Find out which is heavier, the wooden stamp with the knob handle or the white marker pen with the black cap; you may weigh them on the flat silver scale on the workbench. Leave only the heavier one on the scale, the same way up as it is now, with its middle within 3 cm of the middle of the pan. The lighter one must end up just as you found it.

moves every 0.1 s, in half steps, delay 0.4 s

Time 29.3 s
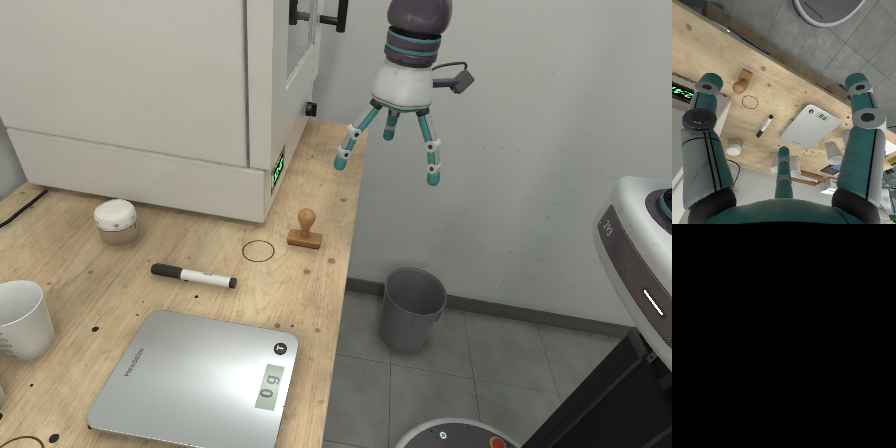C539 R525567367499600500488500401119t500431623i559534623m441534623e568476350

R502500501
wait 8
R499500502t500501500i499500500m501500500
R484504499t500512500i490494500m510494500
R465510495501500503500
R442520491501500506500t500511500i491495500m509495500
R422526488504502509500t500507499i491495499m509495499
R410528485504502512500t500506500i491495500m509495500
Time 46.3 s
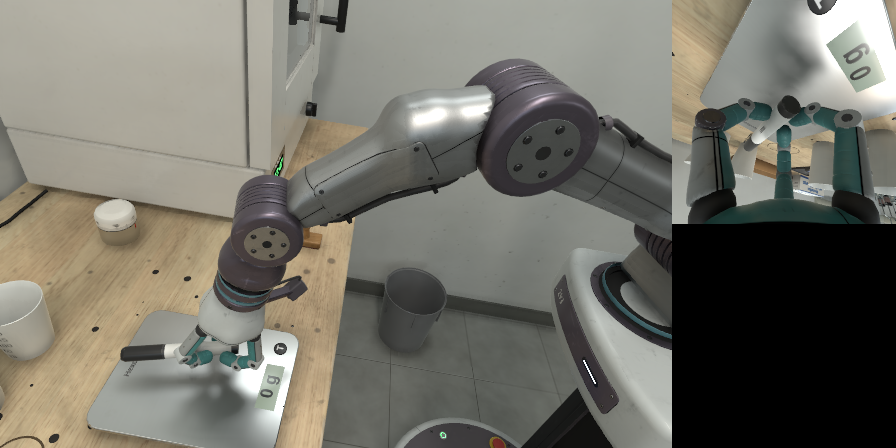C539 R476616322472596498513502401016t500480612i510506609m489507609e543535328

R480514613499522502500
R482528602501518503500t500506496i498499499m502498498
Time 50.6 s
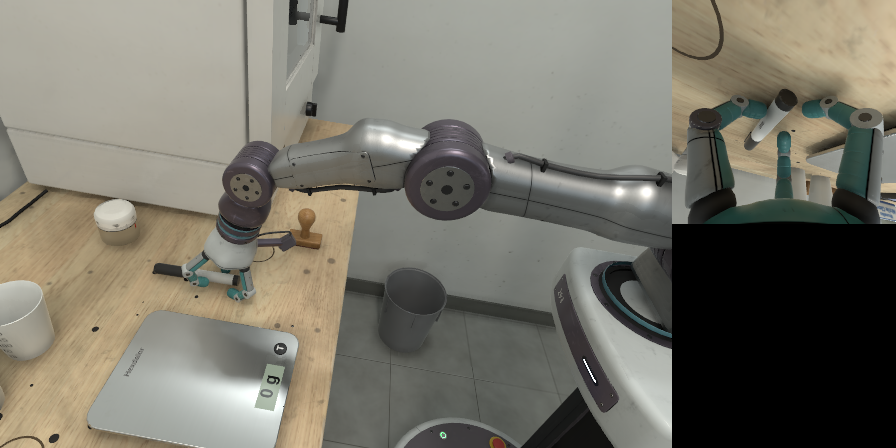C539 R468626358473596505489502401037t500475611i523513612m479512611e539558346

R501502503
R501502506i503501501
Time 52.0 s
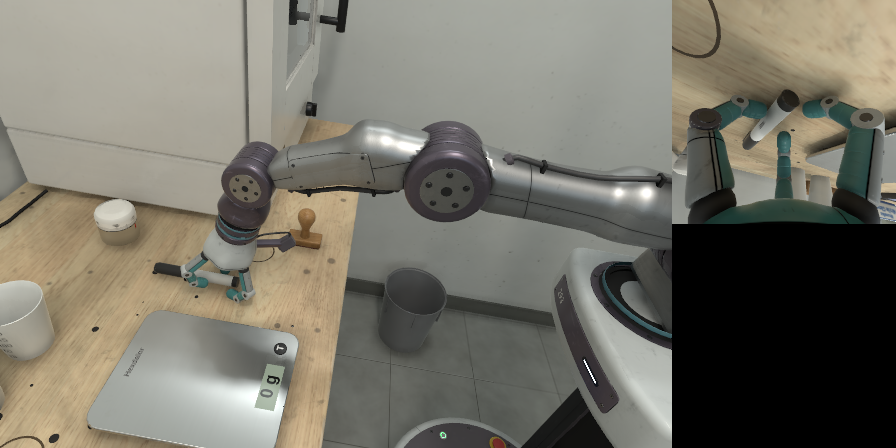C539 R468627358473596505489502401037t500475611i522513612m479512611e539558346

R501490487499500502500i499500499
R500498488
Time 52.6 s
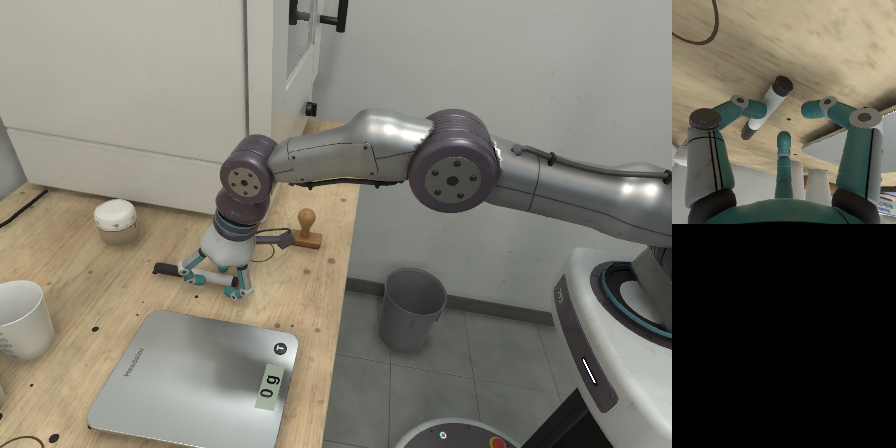C539 R468623355472596505489501401036t500475611i522512611m479512611e539554344

R502502497
R502502494
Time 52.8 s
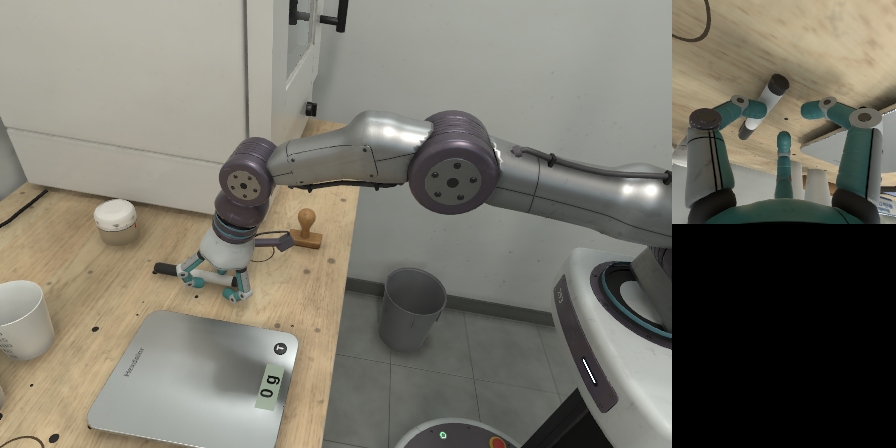C539 R468624355472596504489501401036t500475611i521512611m479512611e539555344

R503502492
R501502491
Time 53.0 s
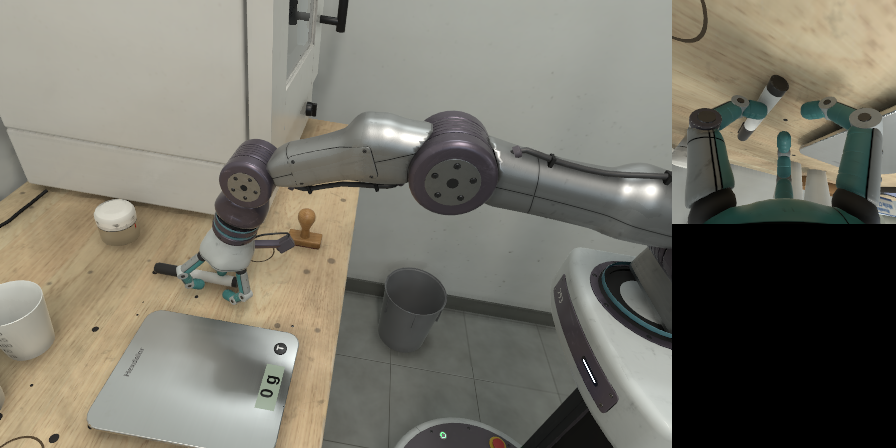C539 R468624355472596504489501401035t500476611i521512611m479512611e539555344

R501502491
R501502491
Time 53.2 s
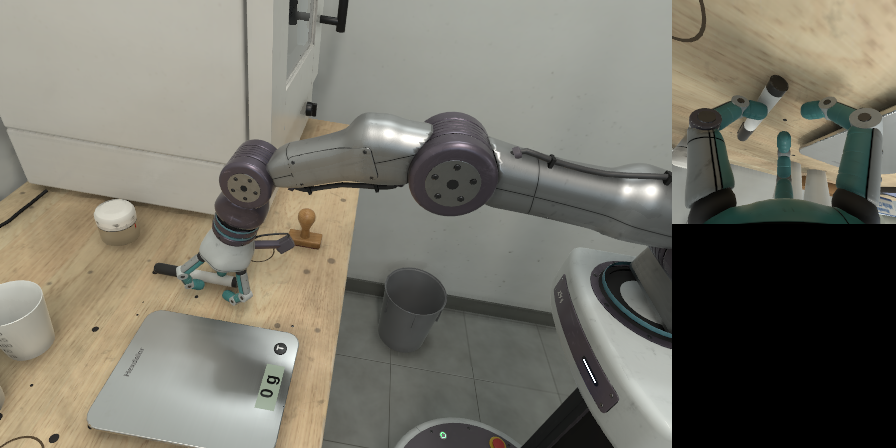C539 R468624354472596504489501401035t500476610i521512611m479512611e538555344

R502502494t500499502
R502502497500500500500
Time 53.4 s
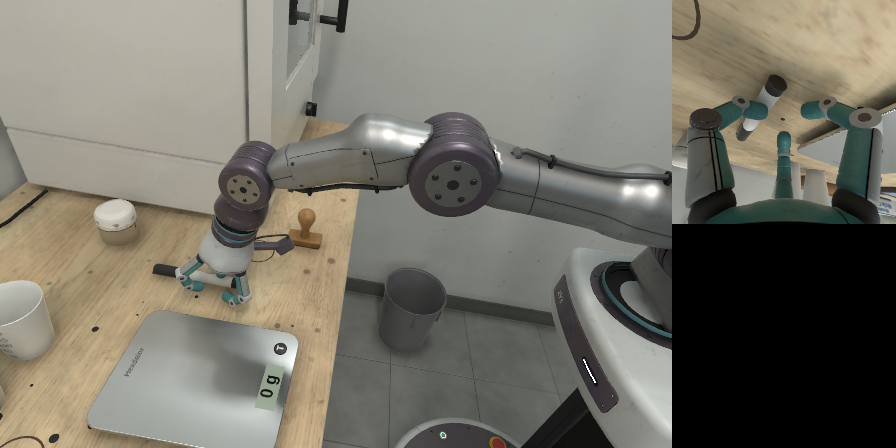C539 R468624353472596504489501401035t500476610i521512611m479512611e538555343

hold
R503500499t500498502
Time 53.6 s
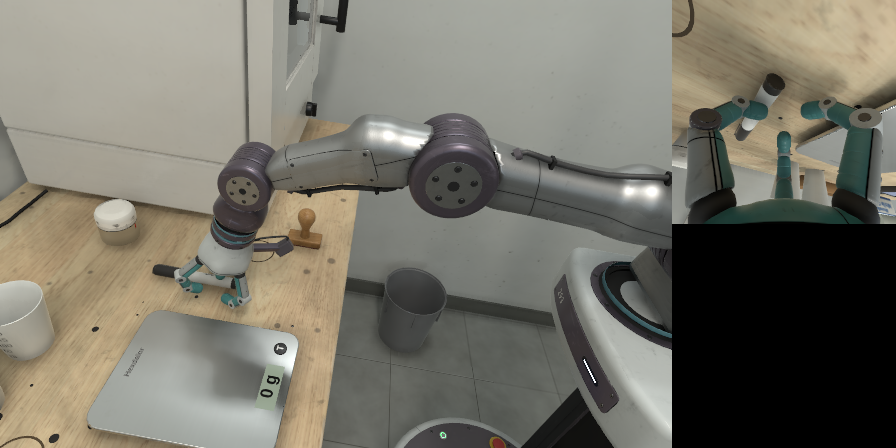C539 R468624352472596504489501401035t500476610i521512611m479512611e538555343

R503496499
R501492498
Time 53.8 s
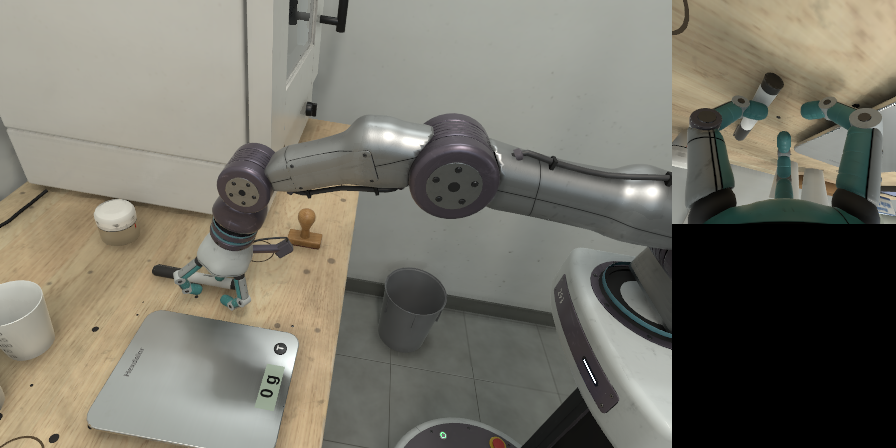C539 R468624352472596504489501401035t500476611i521512611m479512611e538555343

R501488498
R502488501t500500499
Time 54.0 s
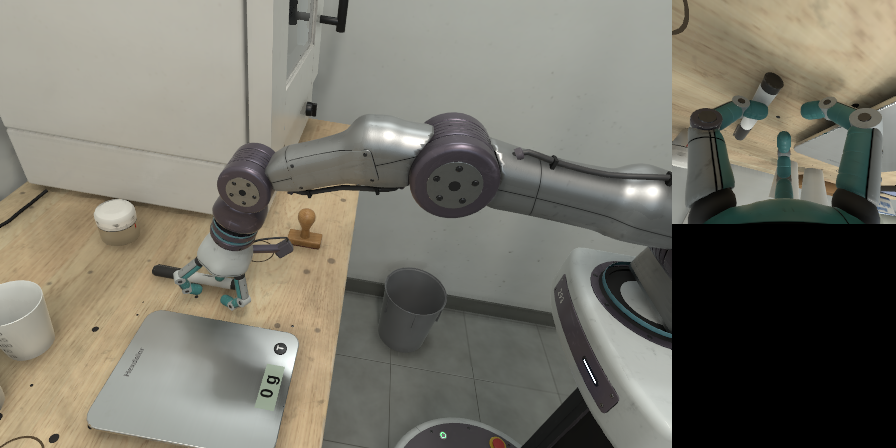C539 R468624352472596504489501401035t500476611i521512611m479512611e538554343

R503492502500500500500t500501499
hold
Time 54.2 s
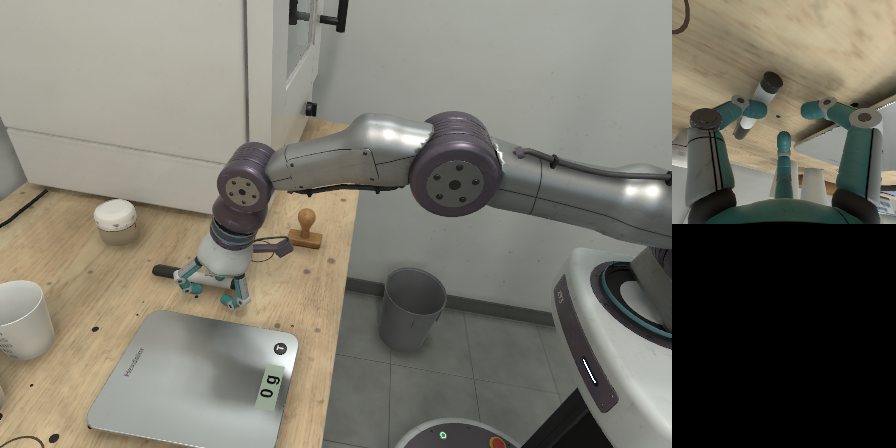C539 R467624352472596504489501401036t500474612i521512611m479512611e538554343

hold
R502484501t500495499i505503500m495503500
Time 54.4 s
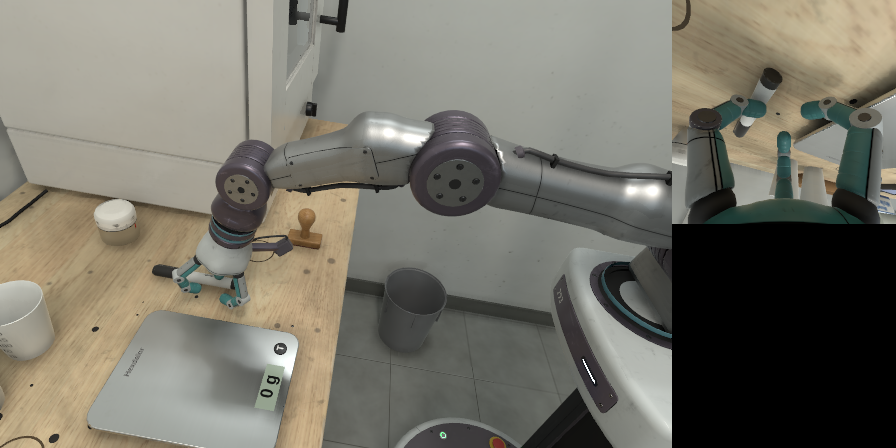C539 R467622352472596504489501401036t500474612i521512611m479512611e539553343

R502468501
R505448503t500495500
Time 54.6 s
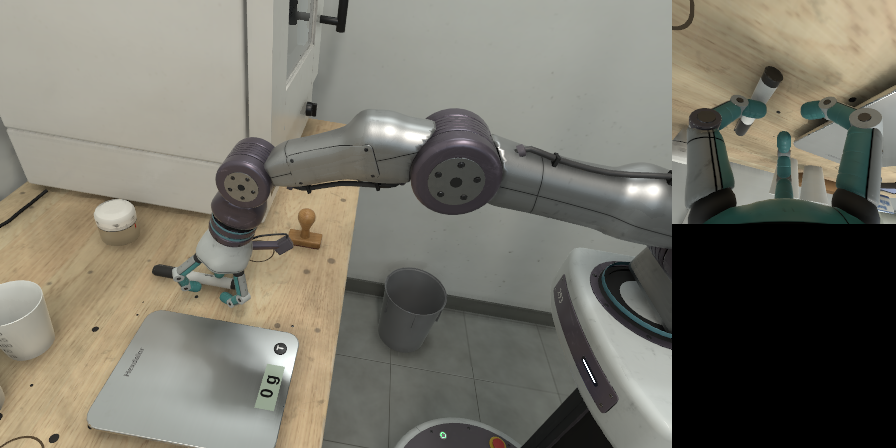C539 R468622352472596504489501401036t500475612i521512611m479512611e539553343

R509434508
R519428519500502500500
R531432534501506498500
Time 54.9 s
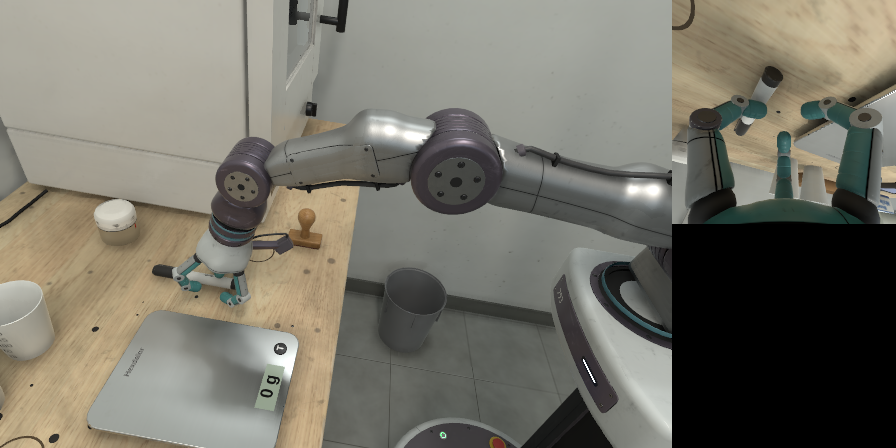C539 R467620352472596504489501401040t500473611i523513611m477513611e539551343

R549450553501508498500
R563468569501510498500
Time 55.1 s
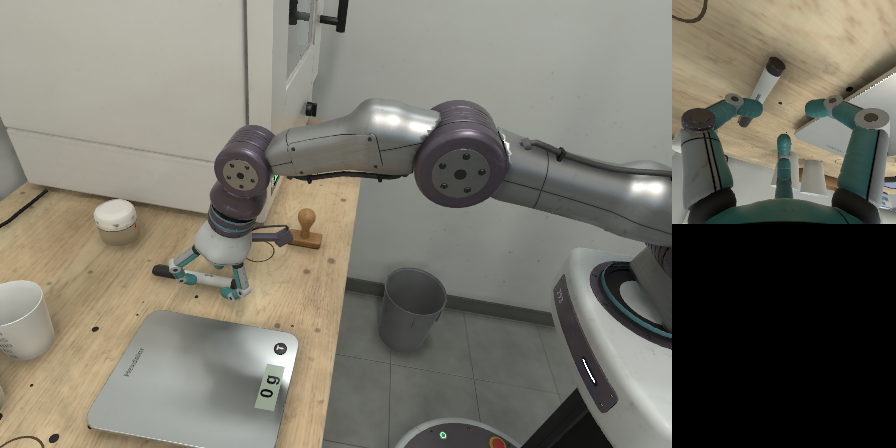C539 R468615352472596504489501401046t500470611i526515611m474515611e540547343

R573484580501512498500
R577494584502512497500
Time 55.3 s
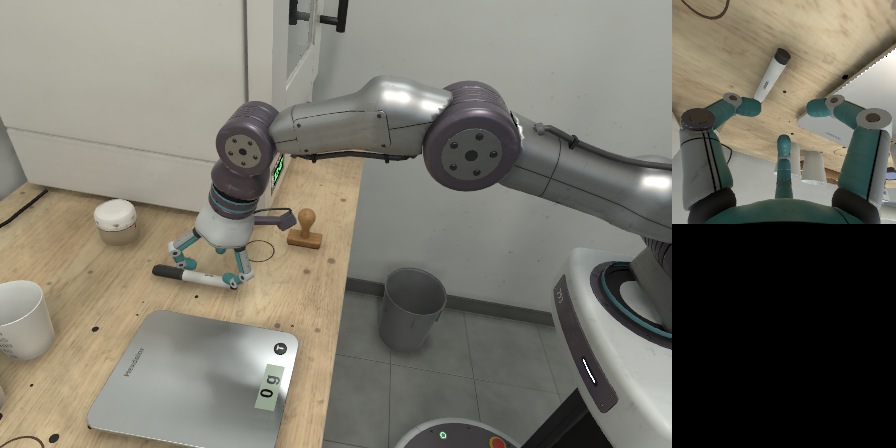C539 R469608354472596504488501401047t500469611i526515611m474515611e542540344

R578500586502512497500
R577500584502512497500
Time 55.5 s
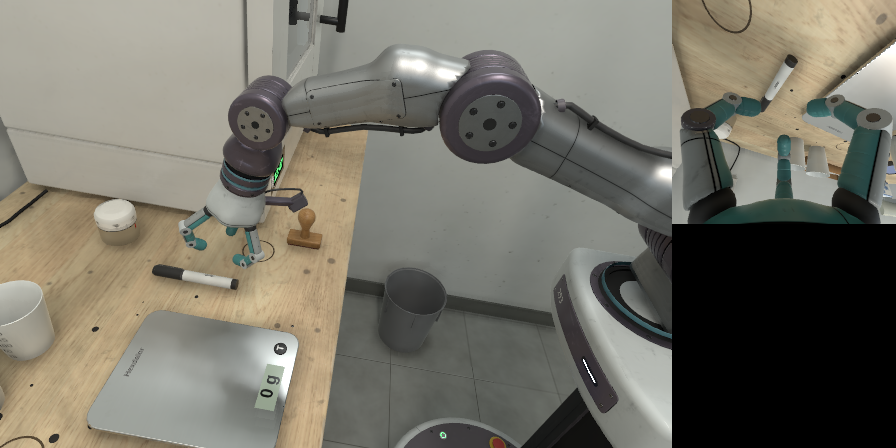C539 R474603359473596506485502401047t500469611i526515611m474515611e546532347

R571500578502510497500
R560504566502506497500
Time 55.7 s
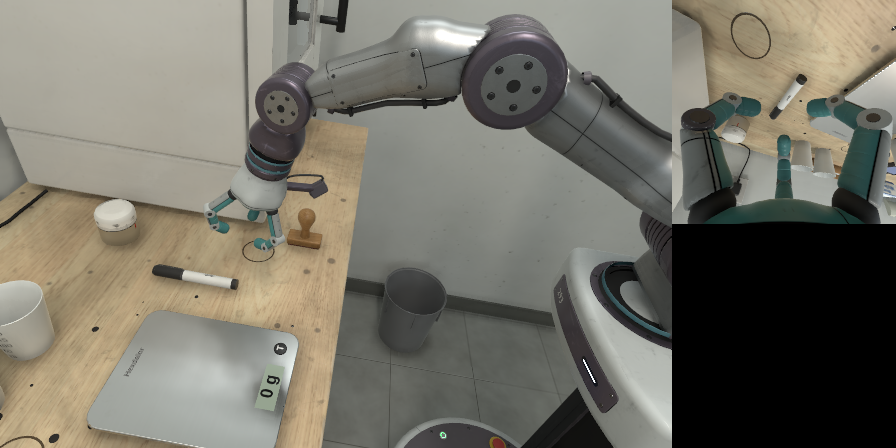C539 R481602367473596507481502402047t500469611i526515611m474515611e550526351

R540510545
R523514527501502498500
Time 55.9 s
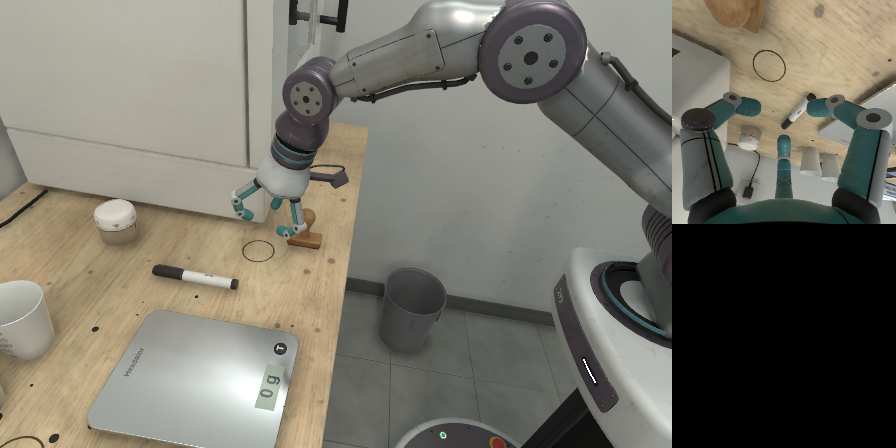C539 R489602375475596509477503403047t500469611i526515611m474515611e553523354

hold
hold
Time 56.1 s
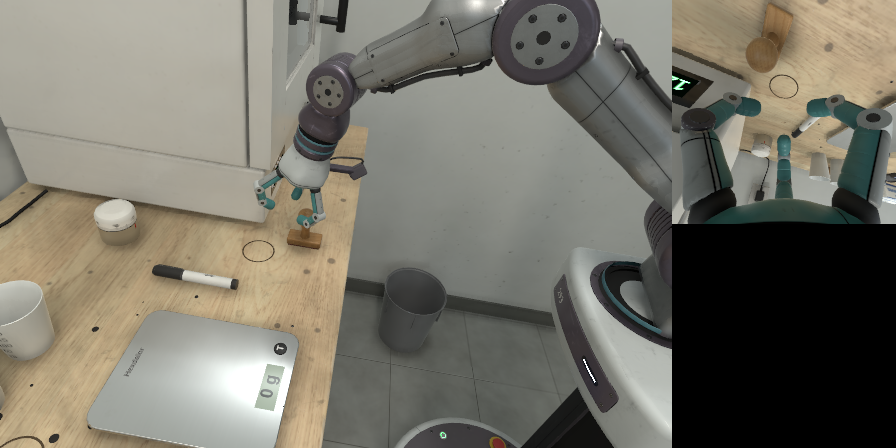C539 R496603383476596511474504404047t500469611i526515611m474515611e556520358

hold
hold
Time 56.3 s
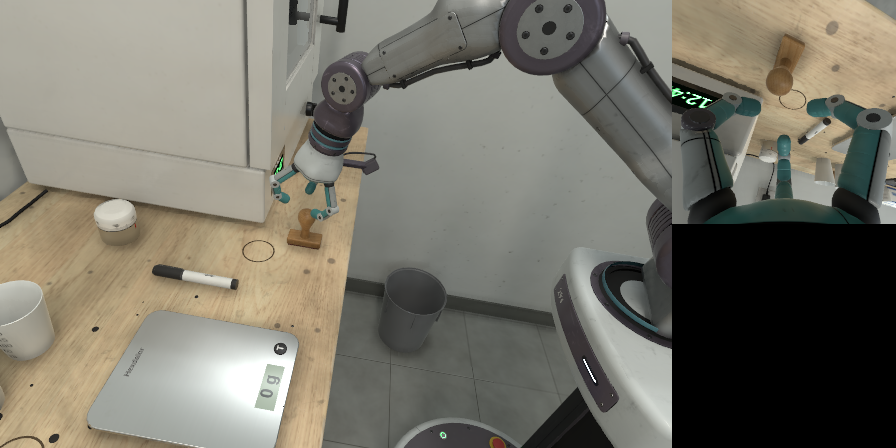C539 R499604386477597511473505404047t500469611i526515611m474515611e557520359

hold
R500514507
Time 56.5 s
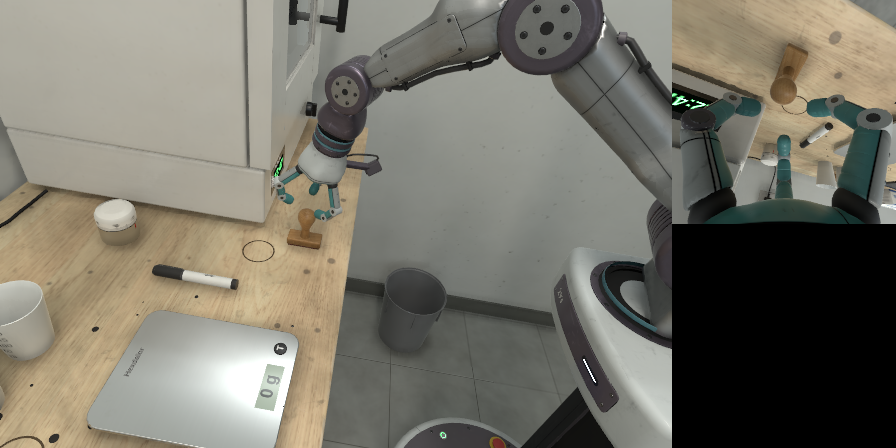C539 R499605387477597511473505404047t500469611i526515611m474515611e557521359

R500530512
R500542512
R501542506
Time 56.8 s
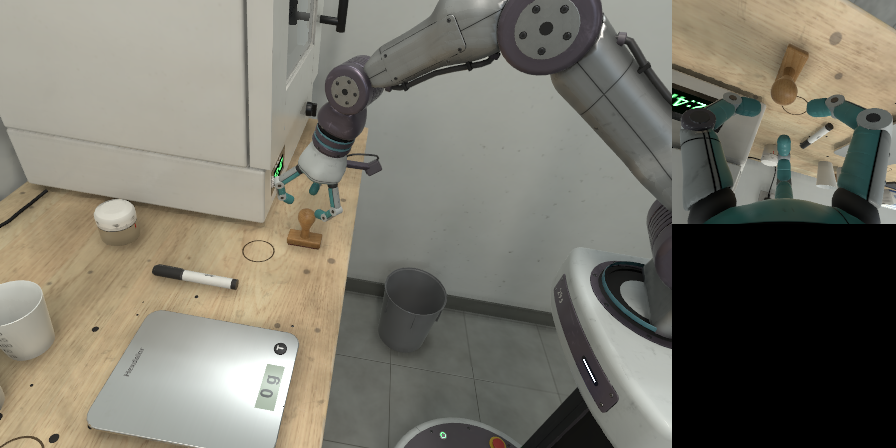C539 R499605387477597511473505404047t500469611i526515611m474515611e557521359

R503534502
R503522502
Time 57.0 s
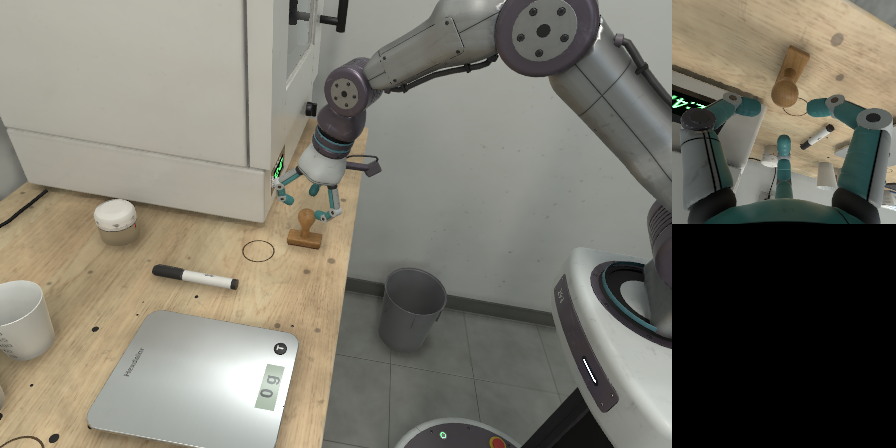C539 R499608388477597512473505404047t500469611i526515611m474515611e556523360

R503510502
R502502501
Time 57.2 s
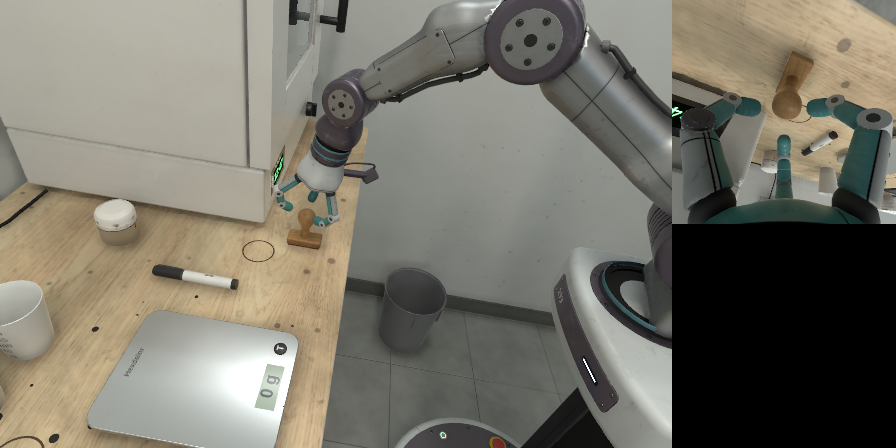C539 R499612389477597512473505404047t500469611i526515611m474515611e555525361

hold
hold
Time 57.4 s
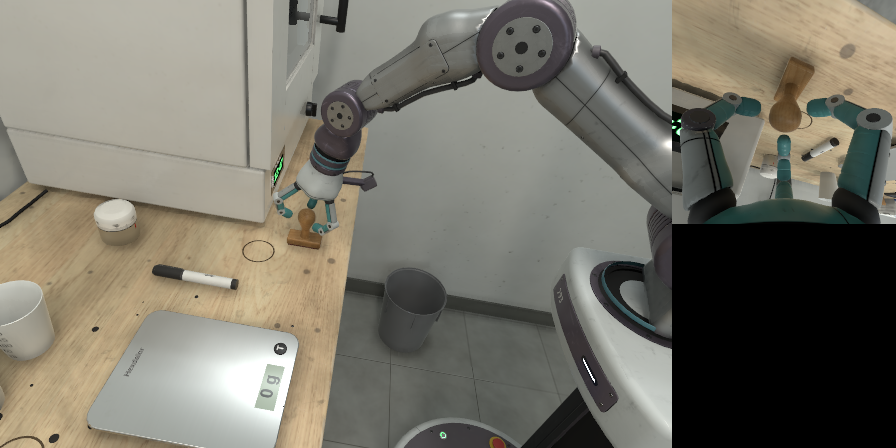C539 R499615389477597512473505404047t500469611i526515611m474515611e554526362

hold
Rt500505500i495497500m505497500
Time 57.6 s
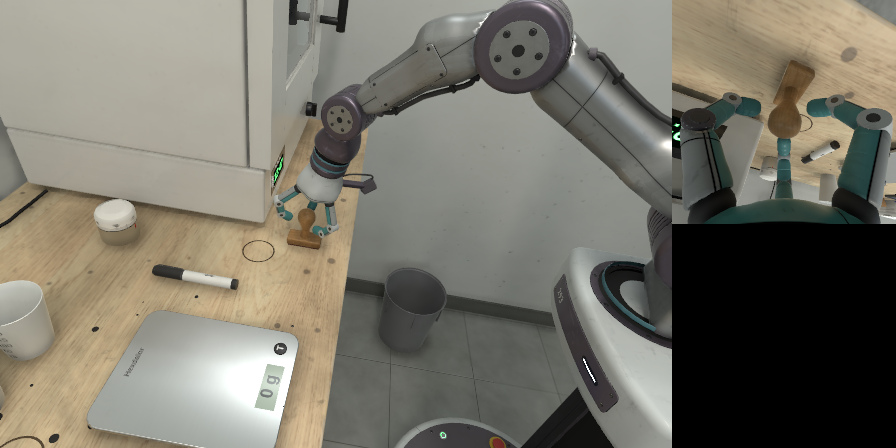C539 R499615389477597512473505404047t500469611i526515611m474515611e554527362

Rt500511500i490494500m510494500
Ri490494500m510494500
Ri494497500m505497500
Rt500501498i498499498m502499498
Rt500502497i496498496m503498497
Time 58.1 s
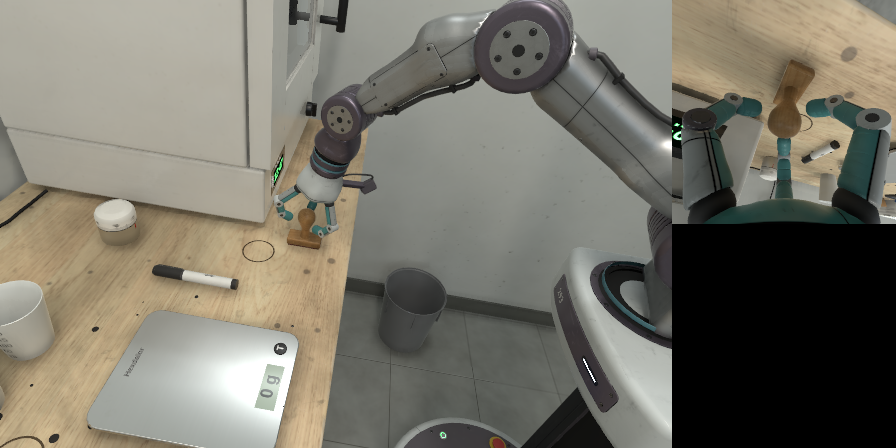C539 R499615389477597512473505404039t500474612i523513611m477513611e554527362

Ri496498497
R503494499t500503499i495497498m504498498
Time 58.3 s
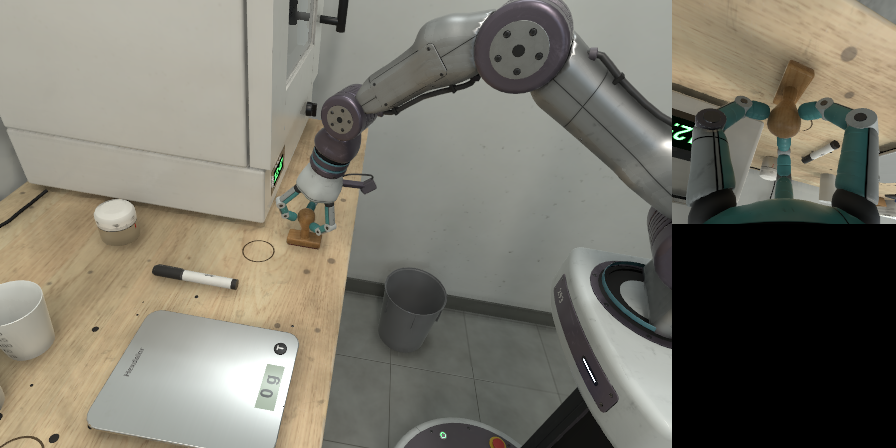C539 R499615389477597512473505404028t500479612i518511612m483510611e554527362

R503486499
R502476501
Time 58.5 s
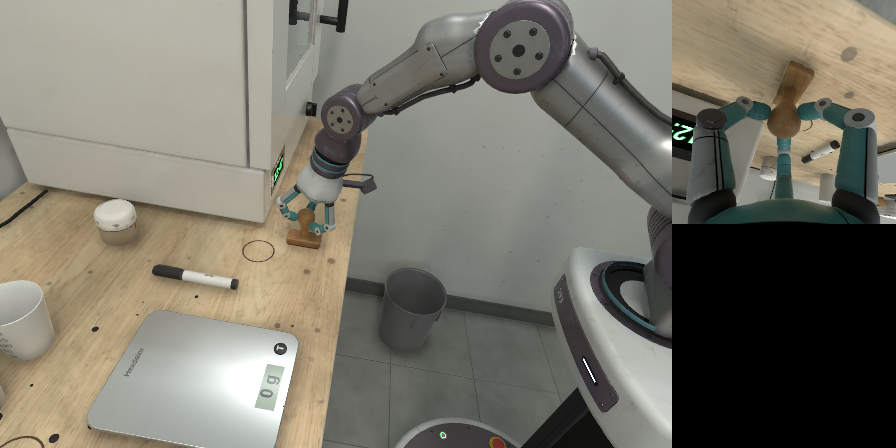C539 R499615389477597512473505404028t500479610i518510610m483510610e554527362

R502470501t500503499i496498498m503498499
R502468501
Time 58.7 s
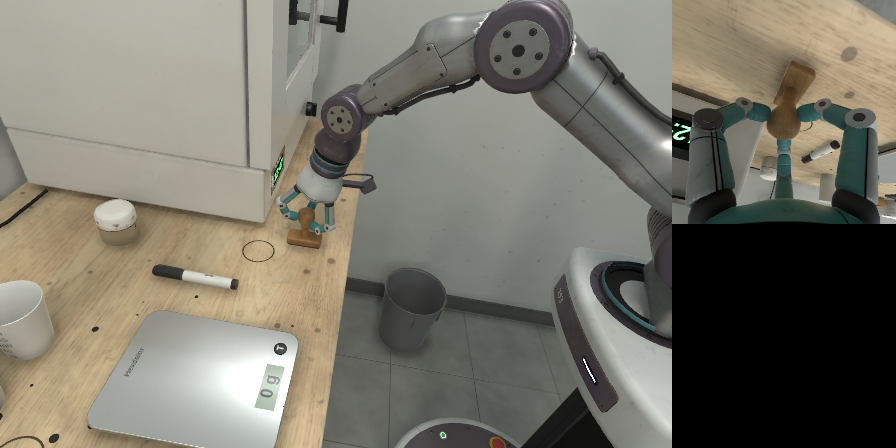C539 R499615389477597512473505404027t500479610i518510610m483510610e554527362

R502472501
R503484499
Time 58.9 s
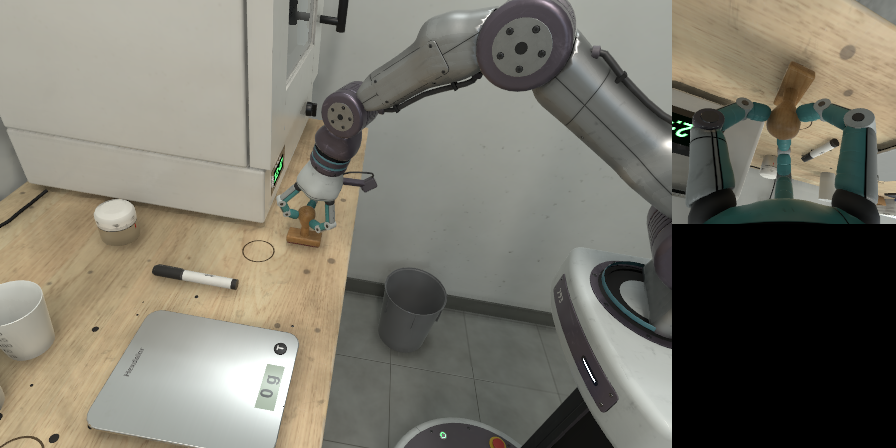C539 R499613389477597512473505404027t500479610i517510610m483510610e555525361

hold
hold
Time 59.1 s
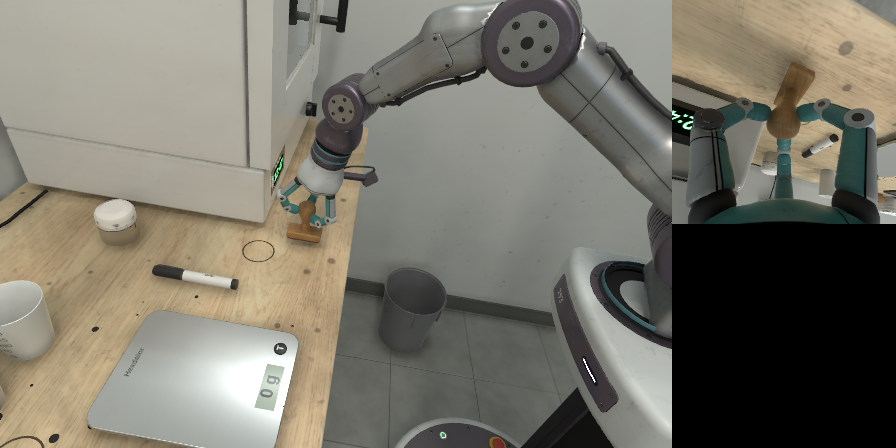C539 R499610389477597512473505404027t500479611i517510610m483510610e556524361

R502498501
hold
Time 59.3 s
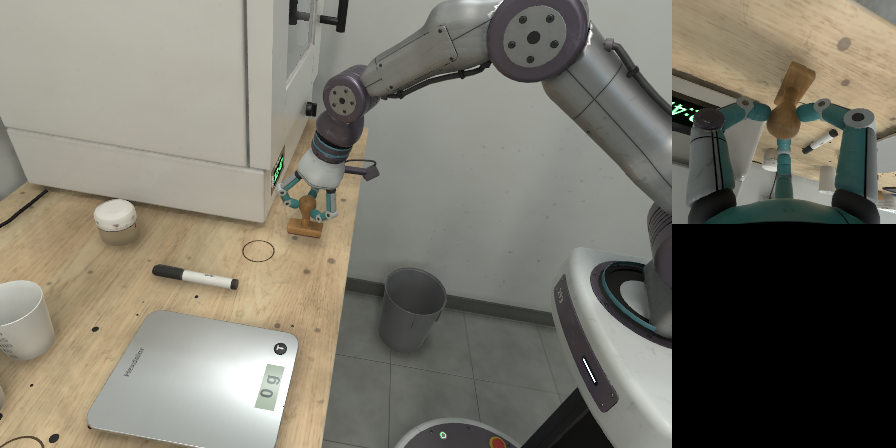C539 R499608389477597512473505404027t500479611i517510610m483510610e556523361

R499492494500498500500
R492478479500494500500
R480472454500488500500
R467478425500482500500
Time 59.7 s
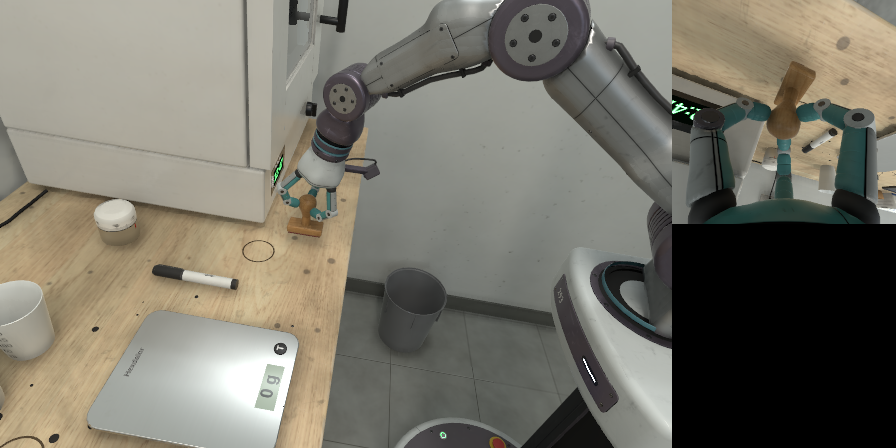C539 R499608389477597512473505404027t500479611i517510610m483510610e556523361

R457488404500476500500
R455494393500474500500
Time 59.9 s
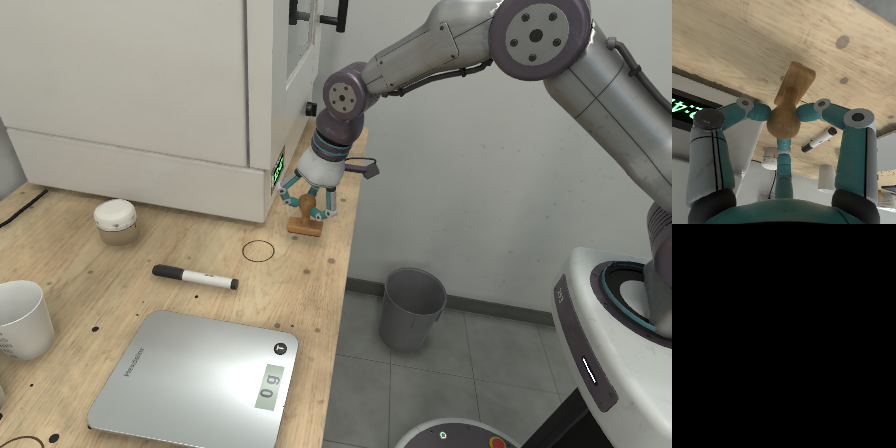C539 R498606387477597511475505403027t500479611i517510610m483510610e556522360

R451498391500474500500
R452500389500474500500t500504498i495496497m504497498
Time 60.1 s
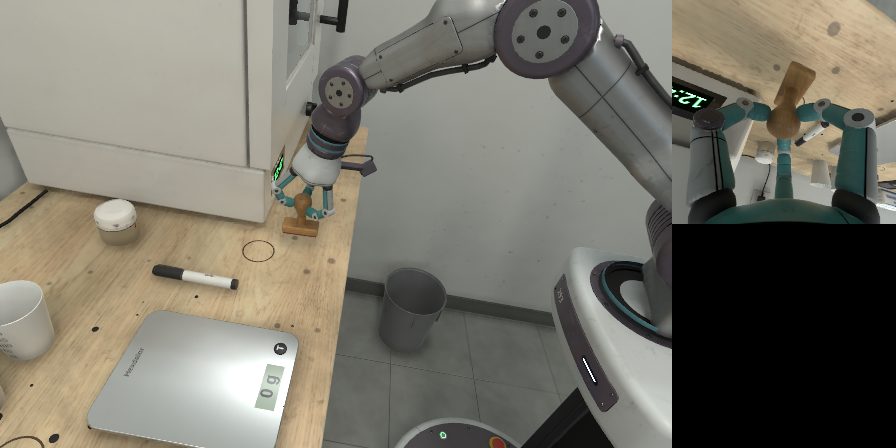C539 R495604381476597510480505402027t500479611i517510610m483510610e555521356

R452500389500474500500t500505498i494496497m505496498
R452498389500474500500i494496497
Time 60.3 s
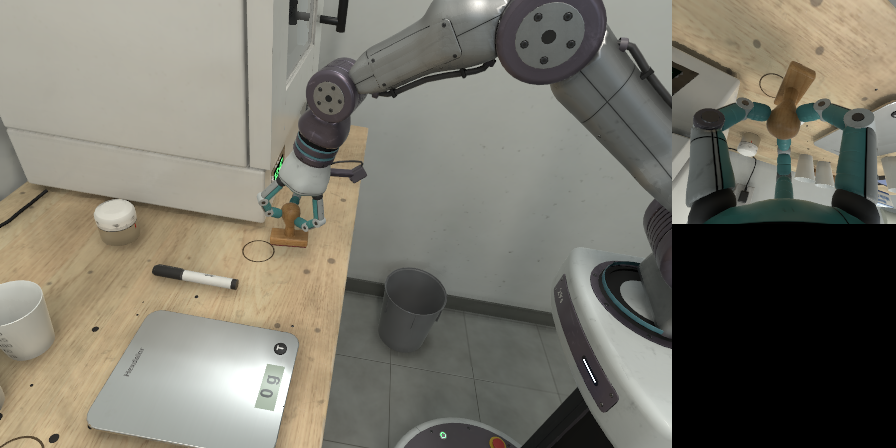C539 R491603370476597508489505401027t500479611i517510610m483510610e553521351

R452500389499474502500i494496497
R452500389499476502500i494496497m505496497
